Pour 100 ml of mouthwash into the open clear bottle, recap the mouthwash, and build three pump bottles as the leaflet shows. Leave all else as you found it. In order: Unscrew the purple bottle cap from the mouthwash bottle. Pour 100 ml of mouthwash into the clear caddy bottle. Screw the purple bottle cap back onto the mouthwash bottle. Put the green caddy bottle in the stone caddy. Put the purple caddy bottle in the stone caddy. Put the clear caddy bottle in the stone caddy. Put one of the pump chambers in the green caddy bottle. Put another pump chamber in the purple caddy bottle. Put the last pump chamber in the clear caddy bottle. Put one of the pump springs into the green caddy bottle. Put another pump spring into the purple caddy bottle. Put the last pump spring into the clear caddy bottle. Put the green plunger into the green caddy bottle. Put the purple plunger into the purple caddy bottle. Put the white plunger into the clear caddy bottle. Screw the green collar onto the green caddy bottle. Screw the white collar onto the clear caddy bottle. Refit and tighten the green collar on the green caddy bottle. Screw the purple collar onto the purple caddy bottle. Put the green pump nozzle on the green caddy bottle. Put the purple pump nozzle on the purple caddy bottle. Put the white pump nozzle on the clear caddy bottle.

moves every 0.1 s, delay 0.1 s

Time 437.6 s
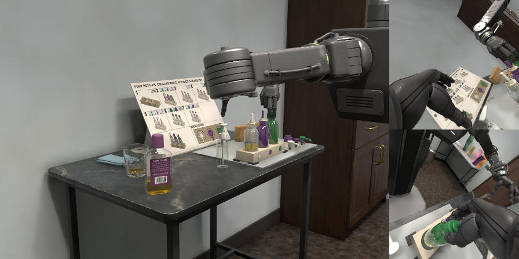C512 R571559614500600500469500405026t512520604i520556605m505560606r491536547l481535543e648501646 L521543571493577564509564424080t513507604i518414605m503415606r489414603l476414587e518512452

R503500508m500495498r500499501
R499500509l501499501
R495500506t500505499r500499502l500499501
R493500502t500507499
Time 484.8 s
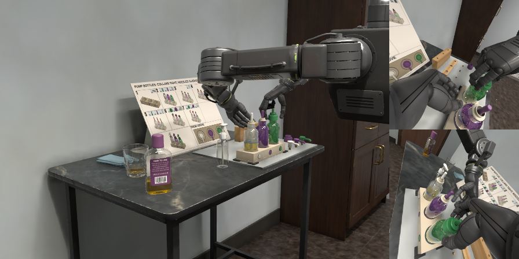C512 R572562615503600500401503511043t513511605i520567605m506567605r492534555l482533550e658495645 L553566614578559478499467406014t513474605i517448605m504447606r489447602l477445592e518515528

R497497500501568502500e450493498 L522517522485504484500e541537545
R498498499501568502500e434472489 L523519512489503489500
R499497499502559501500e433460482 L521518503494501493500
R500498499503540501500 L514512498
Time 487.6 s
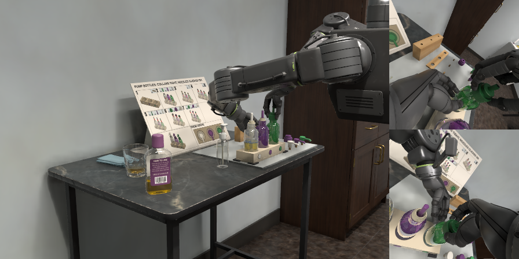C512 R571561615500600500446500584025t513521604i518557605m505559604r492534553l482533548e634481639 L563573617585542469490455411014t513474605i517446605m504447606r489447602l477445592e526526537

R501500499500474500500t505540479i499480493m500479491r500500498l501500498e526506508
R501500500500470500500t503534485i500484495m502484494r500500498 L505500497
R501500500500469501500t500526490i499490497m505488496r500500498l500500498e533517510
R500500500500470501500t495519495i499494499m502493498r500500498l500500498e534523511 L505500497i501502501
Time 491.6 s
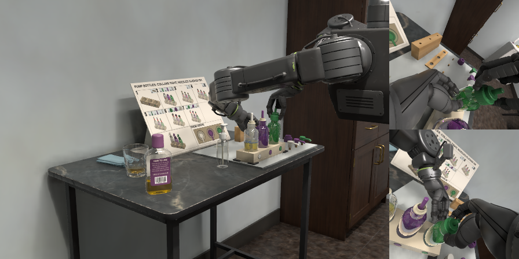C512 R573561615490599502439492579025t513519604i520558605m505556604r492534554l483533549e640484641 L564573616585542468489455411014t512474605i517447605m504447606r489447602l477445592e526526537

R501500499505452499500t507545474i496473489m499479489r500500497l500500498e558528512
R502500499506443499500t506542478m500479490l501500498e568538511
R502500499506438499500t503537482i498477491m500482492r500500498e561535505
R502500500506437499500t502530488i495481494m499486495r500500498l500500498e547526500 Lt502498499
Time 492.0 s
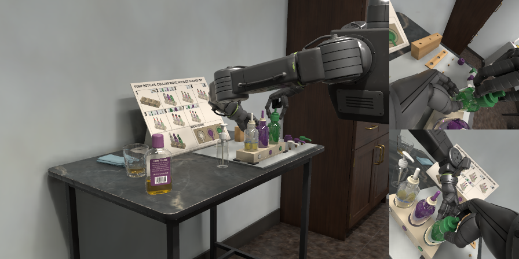C512 R574561615492600502406491533023t516521604i522559605m504554604r492534551l483533547e658492645 L564573617585542468489455411016t512475605i517447605m504447606r489447602l477445592e526526537

R502501499506437499500t498523493i496485496m501492497r500500498l500500498e532514499
R501500499505440500500t493512497i500488498m503497500r500500498 Lt502498499
R500500499505443500500t487506498i500490498m502501500r500500498l500500498e499500500
R499501500505444500500t490502499i501491498m501506502l500501498
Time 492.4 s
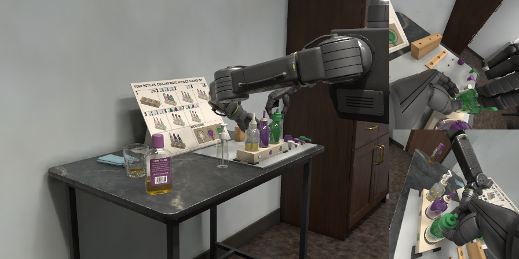C512 R574561615492600504406494467016t513526603i519560606m505550603r492534549l482533545e666494645 L564573617585542468489455411014t513473604i517447605m504447606r489447602l477445592e526526537

R499500499505441500500t498496501i501494499m500504501r499501499l500501499 Lt499500500
R499499498504437499500t503495502m500502501l500501500 Lt499501501
R500499496504435498500t503495502i501501501m500503501r500500507l500499506 L501499498
R501499496504434498500e454510503
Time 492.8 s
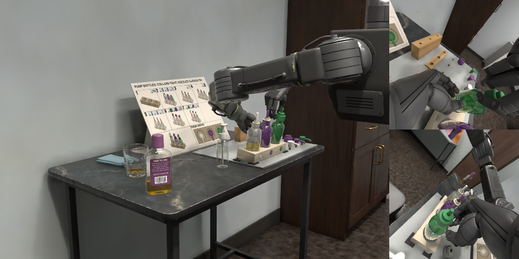C512 R573561615491599505445499416021t512523604i520558605m505555605r492534550l482533545e659499646 L564573616585542468489455411014t513474605i517447605m504447606r489447602l477445592e526526537

R501500496504435498500e448504500
R501500497505435498500e446499497
R501500497505435497500l500500501e441484491
R502500498505445497500i501497500e447476488
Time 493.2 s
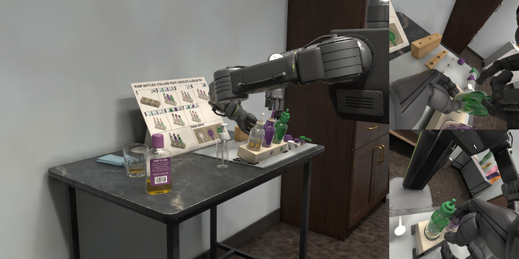C512 R573561615489599503514504401024t512521605i520558606m505557605r492534555l482532550e643499645 L564573616585542468489455411015t513474605i517447605m504447606r489447602l477445592e526526537

R501499499503465498500
R501498499502483499500i501499500
hold
Ri500502500
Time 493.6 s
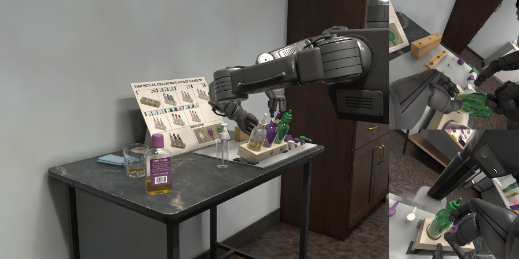C512 R573561615490599502543506410023t512521605i520555605m505557605r492534555l482532550e635494643 L564573616585542468489455411015t513474605i517447605m504447606r489447602l477445592e526526537

Ri500503500
hold
Ri501504500
Ri501504500
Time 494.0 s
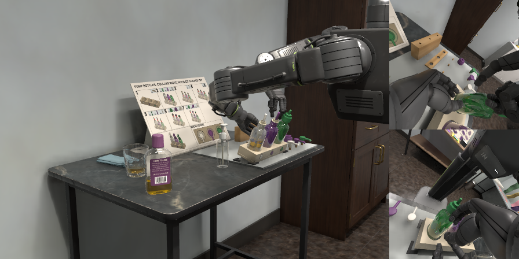C512 R573561615490599503543507410023t512521605i520555605m505557605r492534555l482532550e634494643 L564573616585542468489455411015t513474605i517447605m504447606r489447602l477445592e526526537

R501500498i501505500
hold
hold
Ri500504501
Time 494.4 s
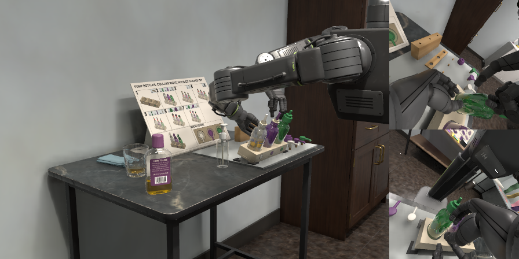C512 R573561615490599503543507410024t512521605i520557605m505557605r492534555l482532550e634494643 L564573616585542468489455411015t513474605i517447605m504447606r489447602l477445592e526526537

hold
hold
hold
hold
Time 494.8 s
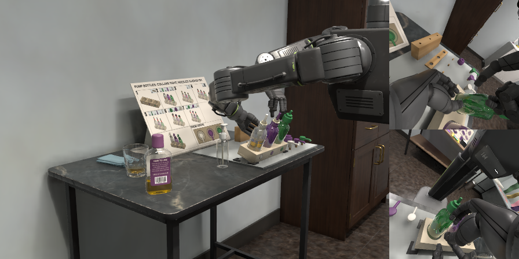C512 R573561615490599503543507410025t512521605i520559605m505557605r492534555l482532550e634494643 L564573616585542468489455411015t513474605i517447605m504447606r489447602l477445592e526526537

Ri500502501
hold
Ri501501501
hold
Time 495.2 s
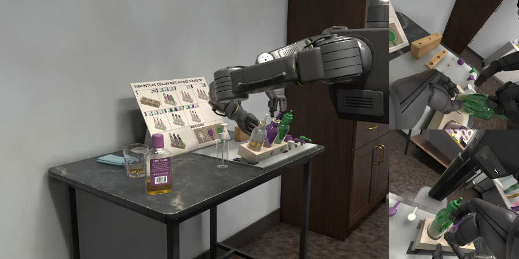C512 R573561615490599503543507410025t512521605i520558606m505557605r492534555l482532550e634494643 L564573616585542468489455411015t513474605i517447605m504447606r489447602l477445592e526526537

hold
Ri500501500
hold
hold
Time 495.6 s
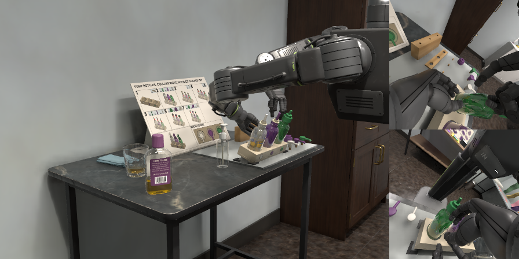C512 R573561615490599503543507410024t512521605i520557606m505557605r492534555l482532550e634494643 L564573616585542468489455411015t513474605i517447605m504447606r489447602l477445592e526526537

Ri500502500
hold
Ri500503499
hold
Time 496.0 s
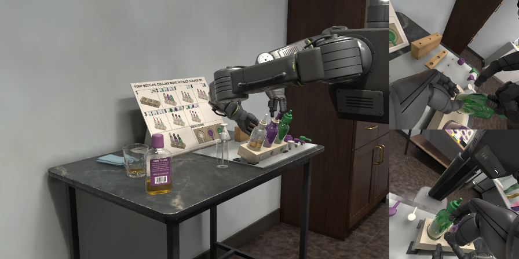C512 R573561615490599503543507410024t512521605i520557605m505557605r492534555l482532550e634494643 L564573616585542468489455411015t513474605i517447605m504447606r489447602l477445592e526526537

hold
hold
Ri501503501
hold
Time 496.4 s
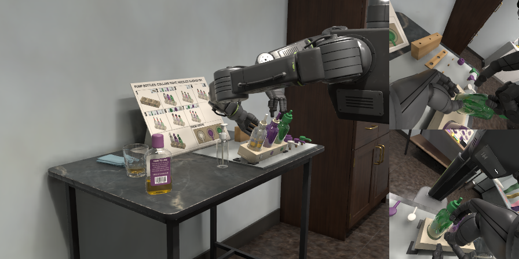C512 R573561615490599503543507410024t512521605i520557605m505557605r492534555l482532550e634494643 L564573616585542468489455411015t513474605i517447605m504447606r489447602l477445592e526526537

hold
hold
hold
hold
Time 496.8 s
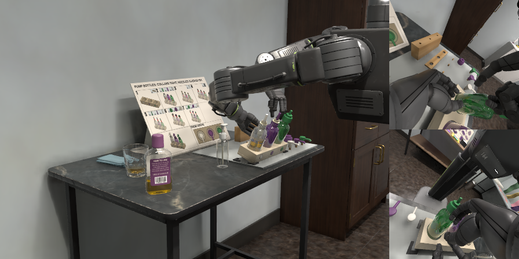C512 R573561615490599503543507410024t512521605i520558605m505557605r492534555l482532550e634494643 L564573616585542468489455411015t513474605i517447605m504447606r489447602l477445592e526526537

hold
Ri500502501
hold
hold
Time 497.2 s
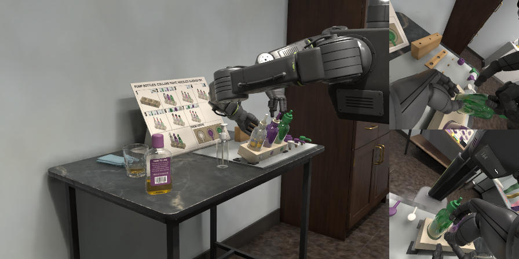C512 R573561615490599503543507410024t512521605i520558606m505557605r492534555l482532550e634494643 L564573616585542468489455411015t513474605i517447605m504447606r489447602l477445592e526526537

hold
hold
Ri500502500
hold
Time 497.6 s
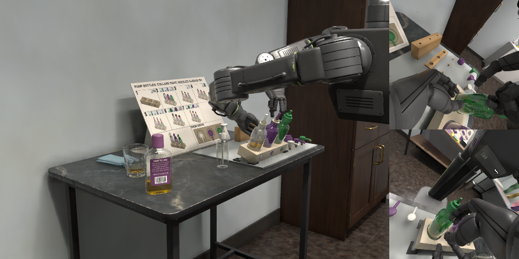C512 R573561615490599503543507410024t512521605i520558606m505557605r492534555l482532550e634494643 L564573616585542468489455411015t513474605i517447605m504447606r489447602l477445592e526526537

hold
hold
hold
hold
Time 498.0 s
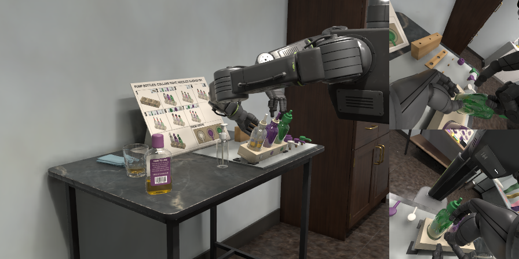C512 R573561615490599503543507410024t512521605i520557605m505557605r492534555l482532550e634494643 L564573616585542468489455411015t513474605i517447605m504447606r489447602l477445592e526526537

hold
hold
Ri501503500
hold
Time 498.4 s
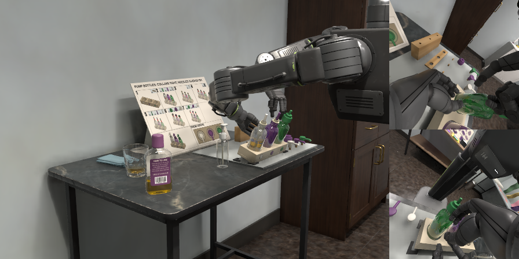C512 R573561615490599503543507410024t512521605i520557605m505557605r492534555l482532550e634494643 L564573616585542468489455411015t513474605i517447605m504447606r489447602l477445592e526526537

hold
hold
hold
hold
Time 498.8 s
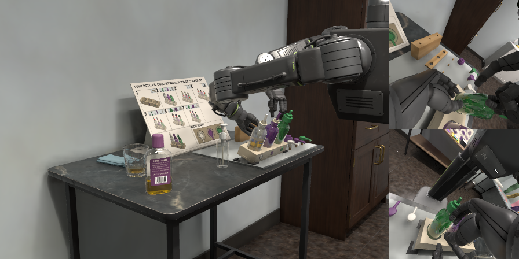C512 R573561615490599503543507410024t512521605i520558605m505557605r492534555l482532550e634494643 L564573616585542468489455411015t513474605i517447605m504447606r489447602l477445592e526526537

hold
hold
hold
hold
